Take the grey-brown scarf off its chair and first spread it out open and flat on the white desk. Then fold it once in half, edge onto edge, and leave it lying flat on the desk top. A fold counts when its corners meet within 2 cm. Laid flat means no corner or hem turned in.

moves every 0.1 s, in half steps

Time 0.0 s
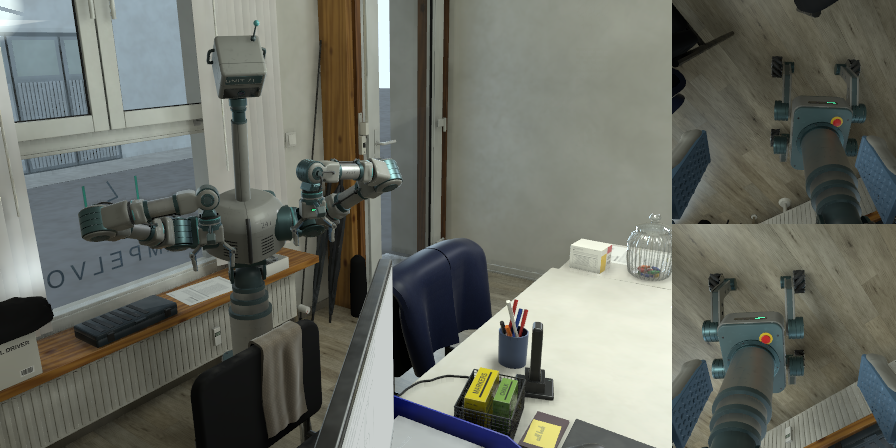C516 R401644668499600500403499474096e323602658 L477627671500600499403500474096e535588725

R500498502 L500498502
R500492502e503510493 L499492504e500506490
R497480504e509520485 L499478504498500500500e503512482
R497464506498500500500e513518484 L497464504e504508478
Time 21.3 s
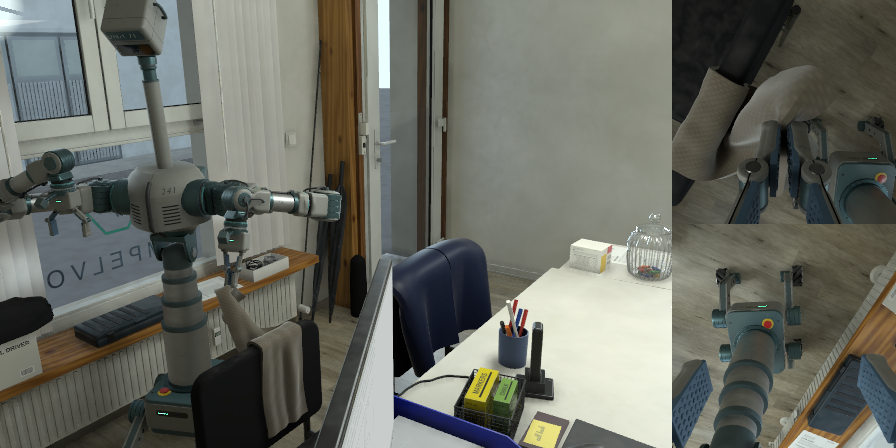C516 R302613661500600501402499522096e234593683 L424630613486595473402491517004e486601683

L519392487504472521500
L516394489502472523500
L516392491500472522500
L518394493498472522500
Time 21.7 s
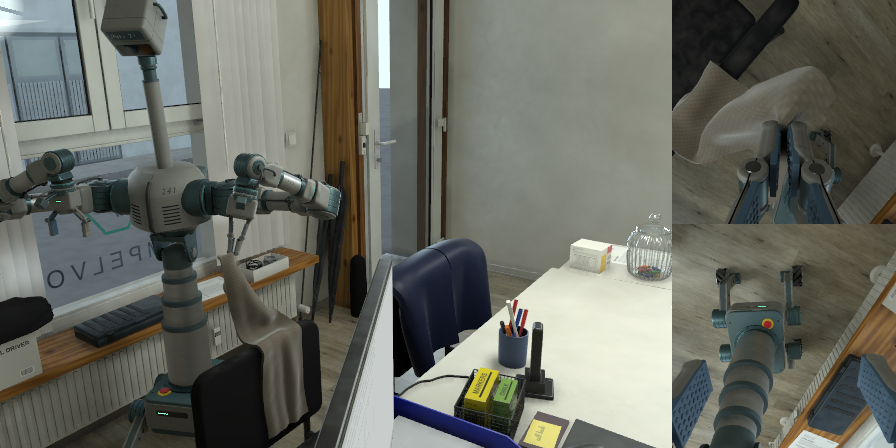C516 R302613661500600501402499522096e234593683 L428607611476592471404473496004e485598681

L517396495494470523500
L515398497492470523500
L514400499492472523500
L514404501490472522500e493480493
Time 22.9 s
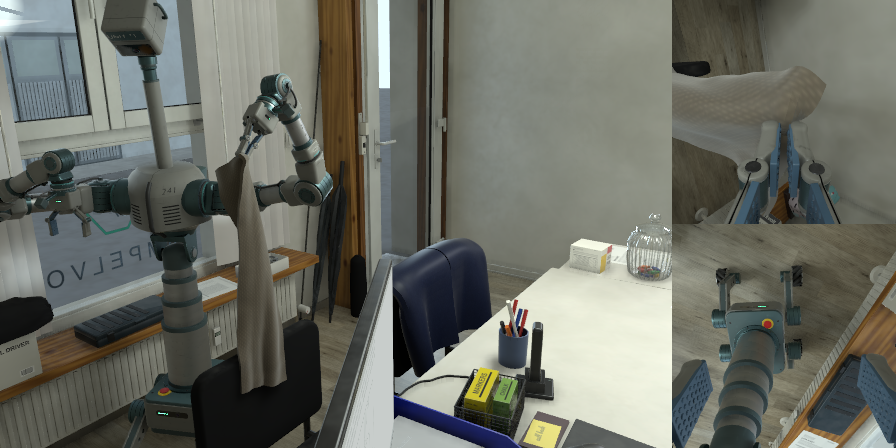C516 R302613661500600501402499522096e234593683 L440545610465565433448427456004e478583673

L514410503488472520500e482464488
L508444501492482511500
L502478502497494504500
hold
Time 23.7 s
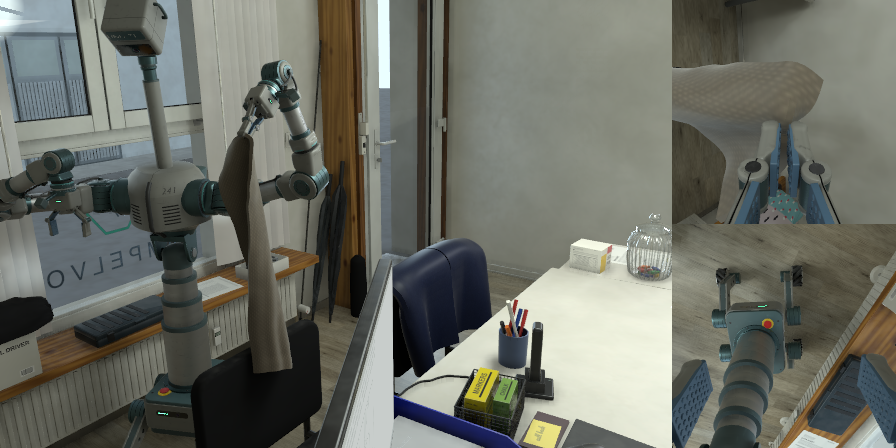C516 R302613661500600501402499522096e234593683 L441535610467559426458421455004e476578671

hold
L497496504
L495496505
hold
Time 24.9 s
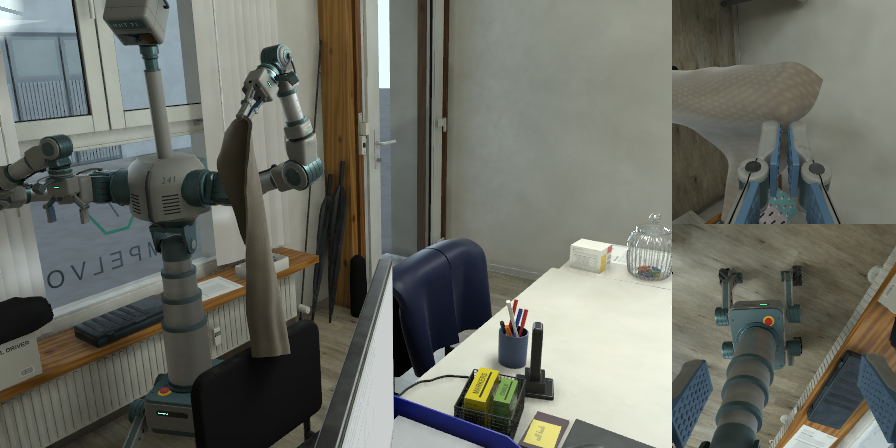C516 R302601661500600500402500522096e234584684 L441524611467559426458421455004e471570666

R498458502e506462503 L498458502e492466490
R498458502e504462501 L498456502e490464490
R500456502e504458503 L496454501e490462490
R500456502e504456503 L497454504e493462495
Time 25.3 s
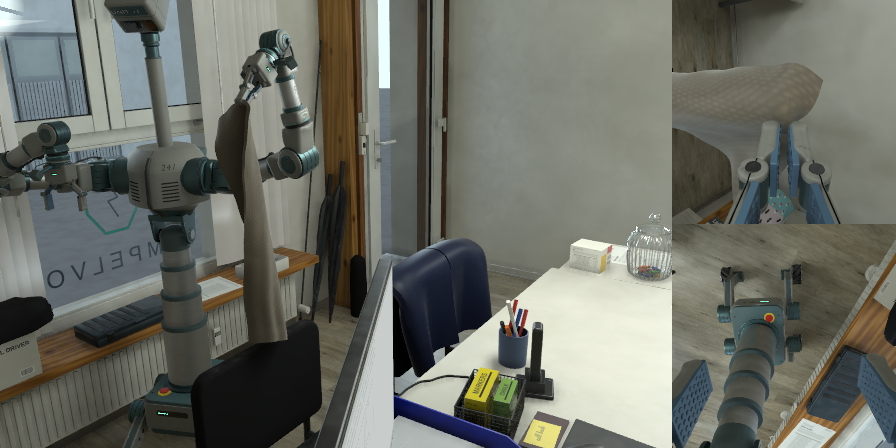C516 R302592661500600500402500522096e235574685 L441515611467559427458421455004e469561665

R497458504e504462503 L497458504e496464497
R497460504e502464502 L498460502e500466500
R498470502e502468502 L496470499e506472503
Re502484500 L498484502
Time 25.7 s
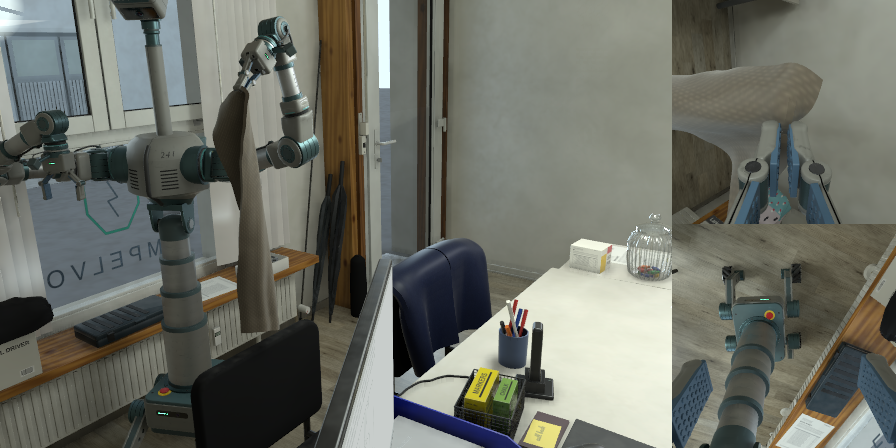C516 R302585661500600500402500522096e235566686 L441508610467559427458421455004e469554665

R500496502500500500500
hold
hold
R497496504
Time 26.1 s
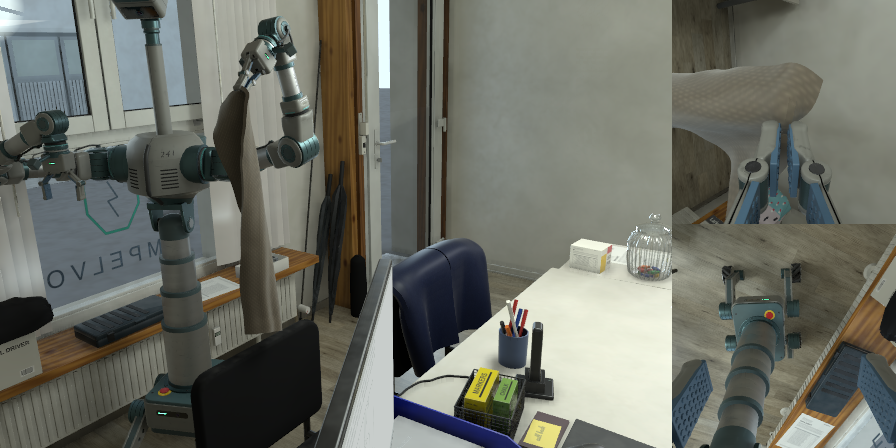C516 R302586660500600500402500522096e235566686 L441508610467559427458421455004e469553665

hold
B498502499
L497496504 B495506498
B491511497
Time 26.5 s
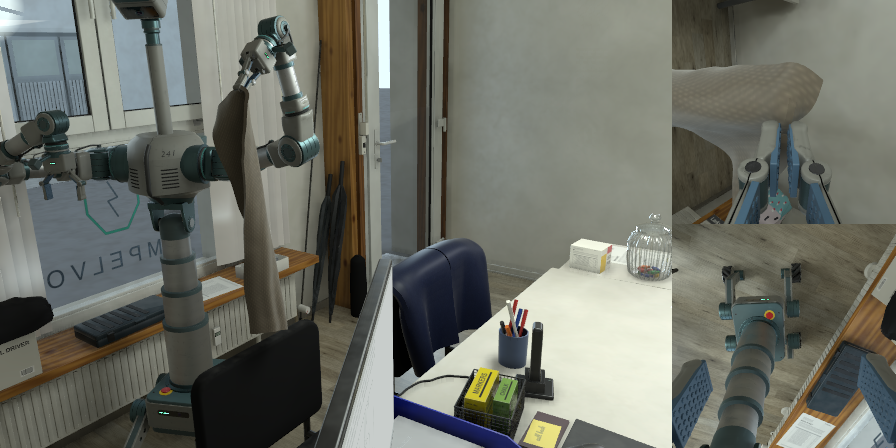C516 R302586662500600500402500522096e236566687 L441508611467560427458421455004e471553665

B486516495
B481520493
B478525492
B474529491
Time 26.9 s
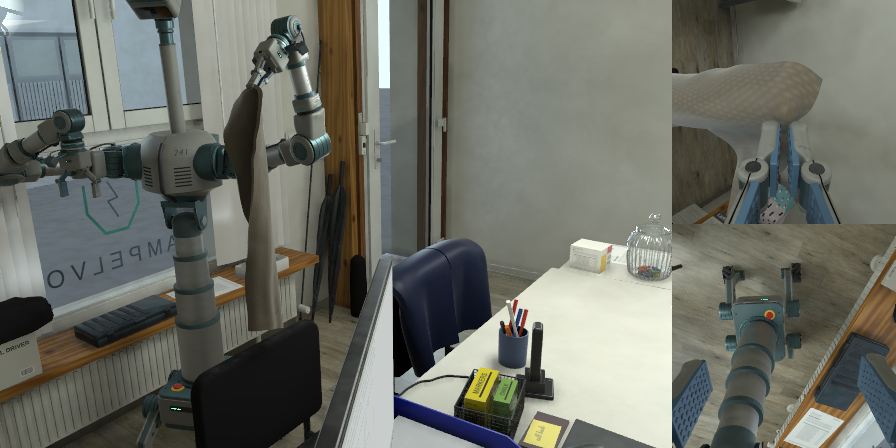C516 R312586669500600500403500524096e245566695 L450508615466559427457421456004e479554669

B470533489
B467537488
B464540487
B461543486
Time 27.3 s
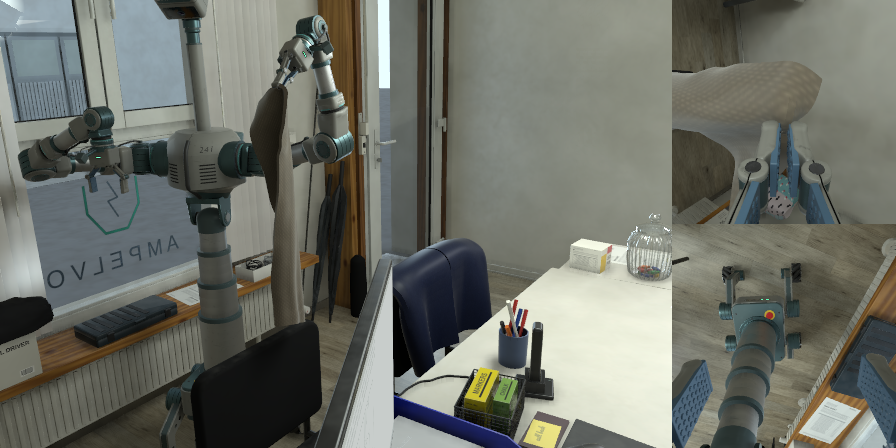C516 R329586681500600500404500528096e262566709 L465508622463560429455421458004e495554674

B459546485
B457549484
B455551483
B453553483
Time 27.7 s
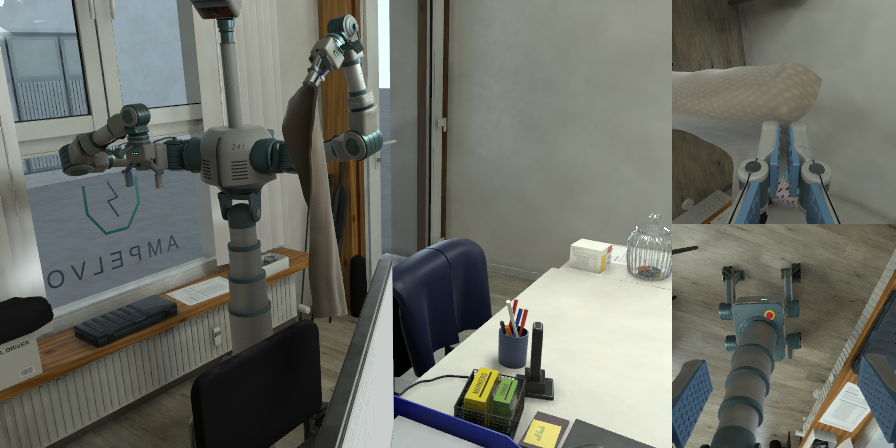C516 R352586696500600500405500532096e285566727 L484508631459560431453421460004e517553681

B453554482
B452554482
B452554482
B452554482
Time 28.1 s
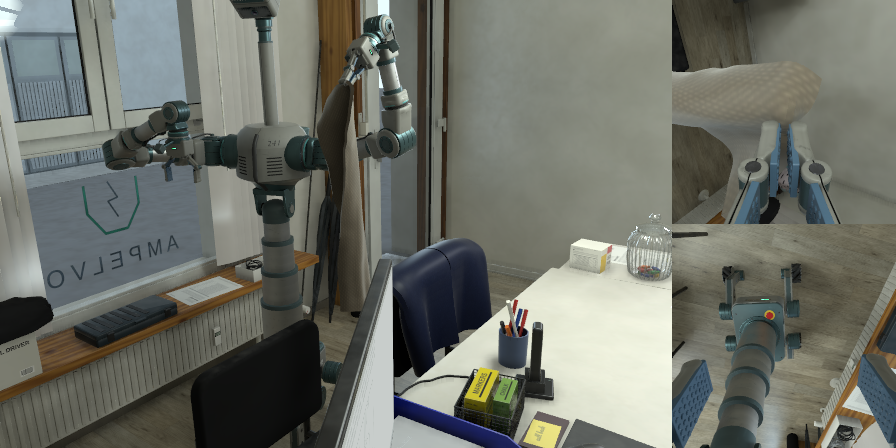C516 R378586711500600500407500538096e313566745 L507508638455559433451421462004e541553687

B452554483
B453553483
B455551483
B457549484
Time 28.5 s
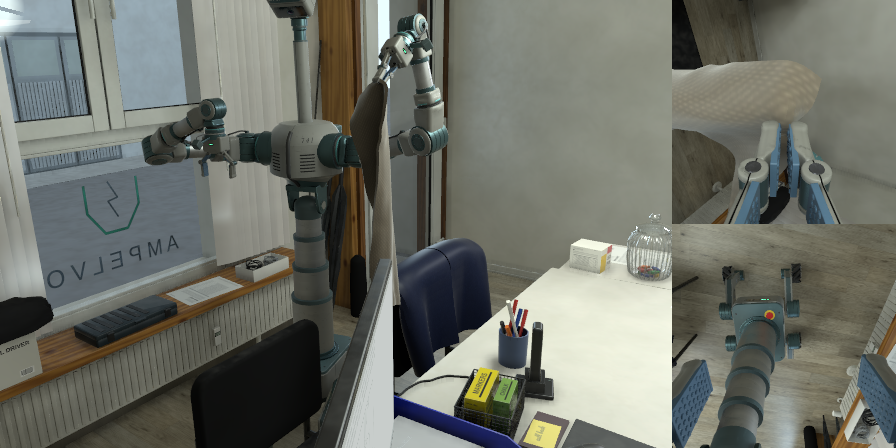C516 R403585724500600500409499542096e340566762 L529508645452559435450421465004e565553692

B458547485
B461544486
B464540487
B467537488
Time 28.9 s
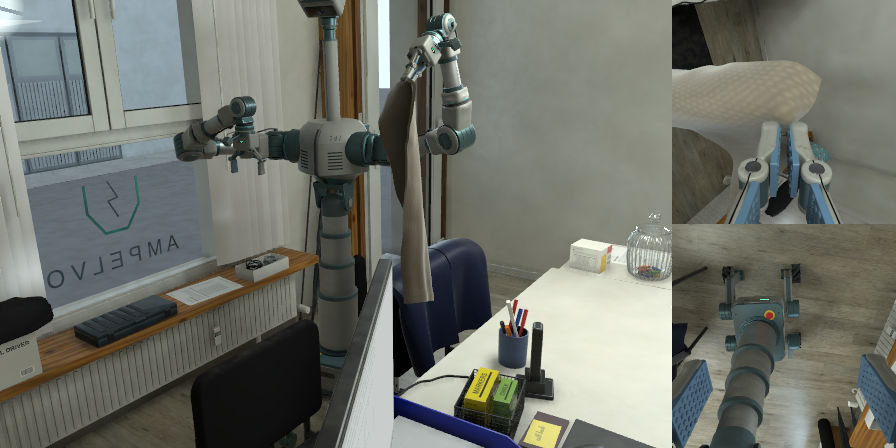C516 R425585734499600500411499546096e364566775 L547508649449559438448421467004e585553695

B471533489
B474529490
B478525492
B482520494
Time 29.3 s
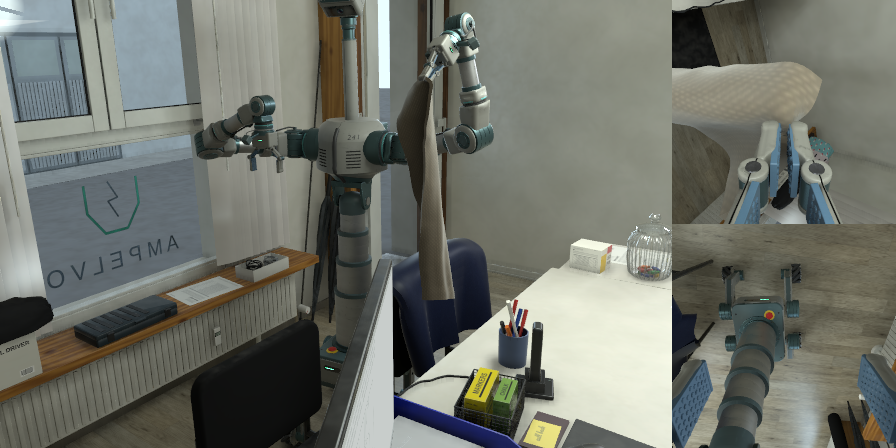C516 R439585740500600500413499549096e380566784 L558508652448559439447421469004e599553696

B486515495
B490511496
B495506498
hold
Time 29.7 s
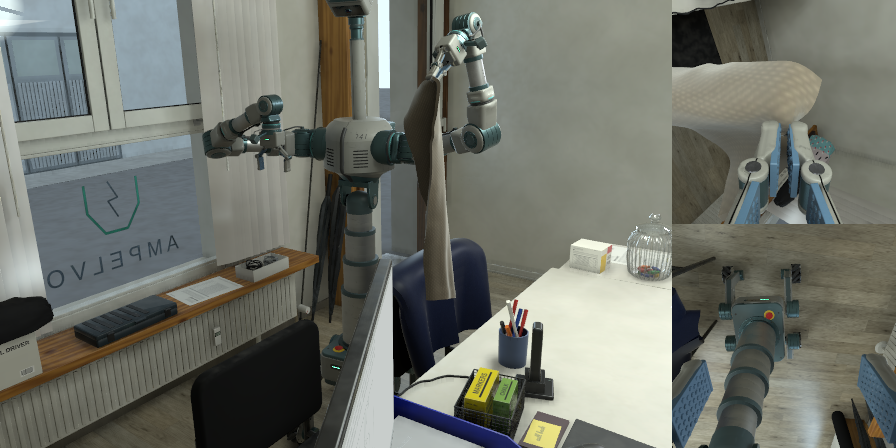C516 R444585742500600500413499549096e386566787 L562508653447559439447421469004e604553696

hold
hold
hold
hold
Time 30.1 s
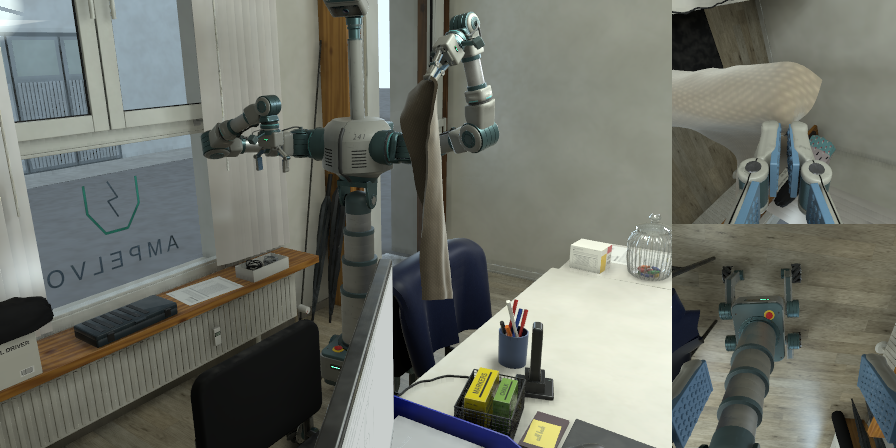C516 R442586742500600500413500549096e386566787 L561508653447559439447421469004e604553696

hold
hold
hold
hold
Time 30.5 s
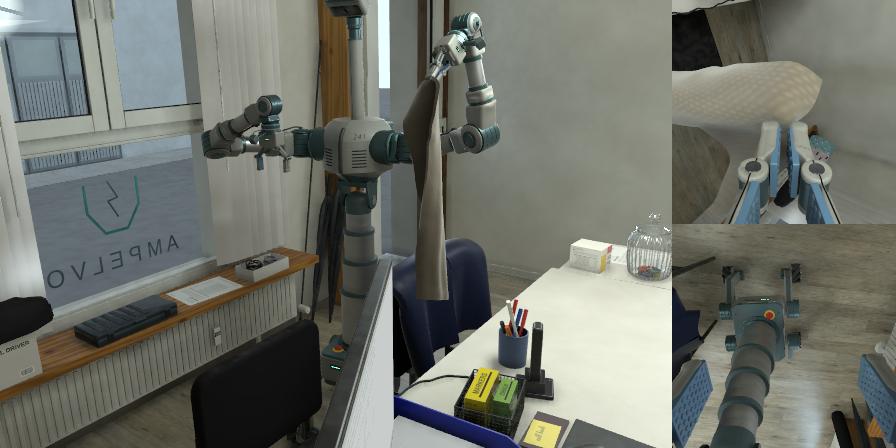C516 R443586741500600500413500549096e386566786 L561508652447559439447421469004e605553697

hold
L527504507e530508516
L556512506498498502500e559514533
L570514507498496502500e567516543
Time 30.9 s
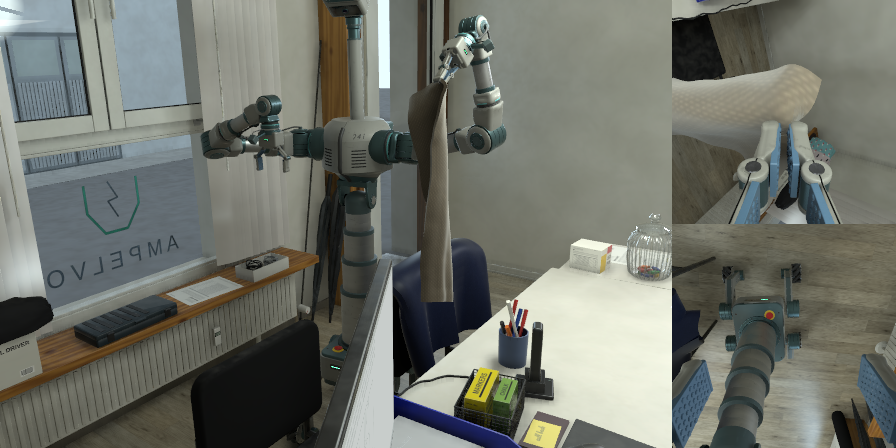C516 R443586742500600500413500549096e386566786 L569511653448559438448421469004e611555700

L570516507500496502500e561516544
L566516506500498502500e551518540
L564516506498498502500e541522532
L564514506498496502500
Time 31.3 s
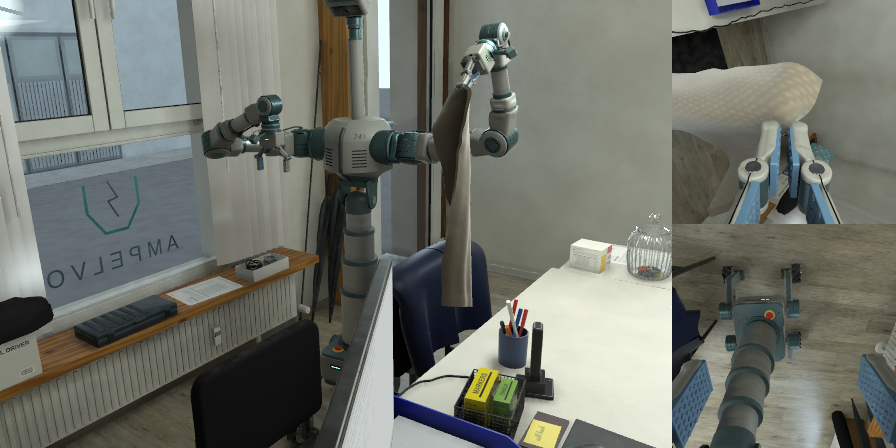C516 R443585742500600500413500549096e386566786 L584515653448557436450420469004e623559709

L564514506500496502500
L566514506500498502500
L564514504498498502500
L561514499498496502500
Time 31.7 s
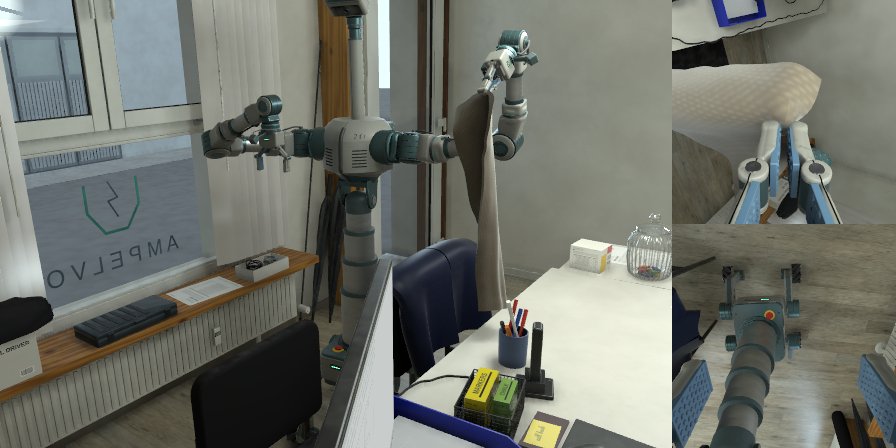C516 R443586742500600500413500549096e386566786 L598519653448556435452418469004e629563716

L558514495
L551512491500498500500
L541510489
L535510486
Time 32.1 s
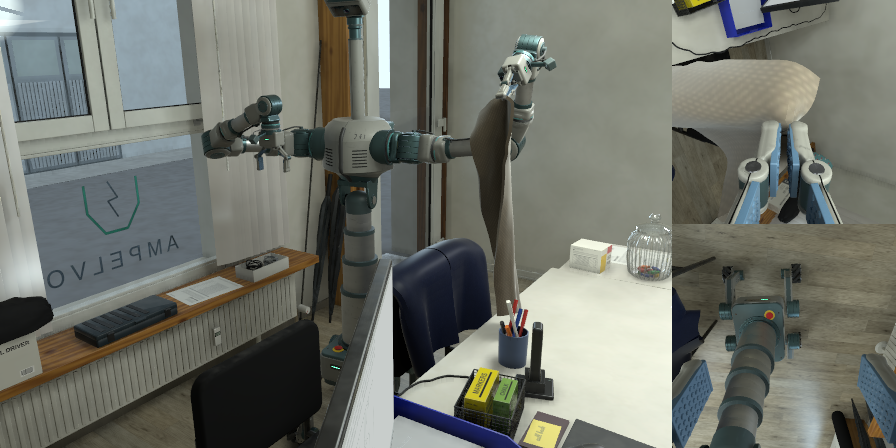C516 R443586742500600500413500549096e386566786 L609522650449555434452418468004e632564719

L532510484
L532508482
L532508480
L531508477
